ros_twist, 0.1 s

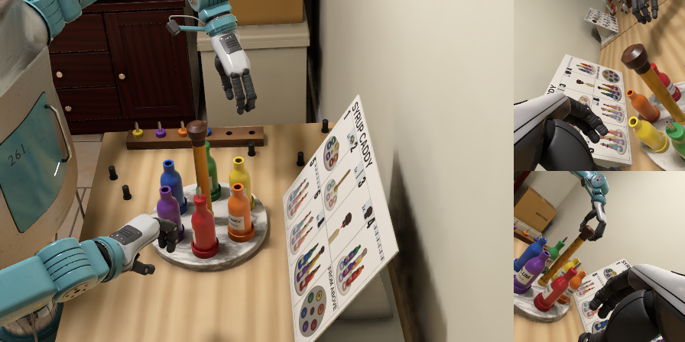R 422 -148 192, 15 38 -91, 38 83 41, 30, tips 15 24 124, 24 69 125, 6 69 125. L 456 257 234, 6 -1 -100, -68 73 -5, 44, tips 15 -17 124, 24 -76 125, 7 -76 126. Base. Camera 789 -874 1026, -20 74 -64, 97 23 -4

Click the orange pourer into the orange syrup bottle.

right_twist: {linear: {x: 0.000, y: 0.000, z: 0.000}, angular: {x: 0.00, y: 0.00, z: 0.00}}
right_gripper: {position: 0.030}
right_thumb: {thumb_x: 0.000, thumb_y: 0.000, thumb_z: 0.000}
right_index: {index_x: 0.000, index_y: 0.000, index_z: 0.000}
right_middle: {middle_x: 0.000, middle_y: 0.000, middle_z: 0.000}
left_twist: {linear: {x: -0.160, y: 0.123, z: -0.100}, angular: {x: 0.01, y: 0.00, z: -0.35}}
left_gripper: {position: 0.044}
left_thumb: {thumb_x: 0.000, thumb_y: 0.000, thumb_z: 0.000}
left_index: {index_x: 0.000, index_y: 0.000, index_z: 0.000}
left_middle: {middle_x: 0.000, middle_y: 0.000, middle_z: 0.000}
cmd_vel: {linear: {x: 0.000, y: 0.000}, angular: {z: 0.00}}
